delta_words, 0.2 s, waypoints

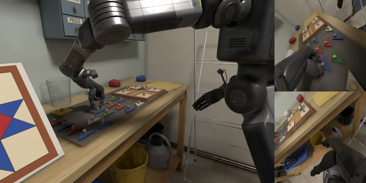R 354 314 862, -71 45 -54, -36 42 83, 96, tips 15 -12 123, 21 106 124, 4 106 125, -13 107 122, -28 104 102. L -190 263 725, 0 100 0, -53 0 -85, 11, tips 15 -28 124, 15 -65 125, 7 -43 74, -10 -40 66, -22 -39 59. Base. Camera 305, 0 26 97, 100 1 0

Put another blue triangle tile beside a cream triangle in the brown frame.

R right 0 L down 7 tipaway 0t500500500i500500500m500500500r500500500l500500500 B500500500
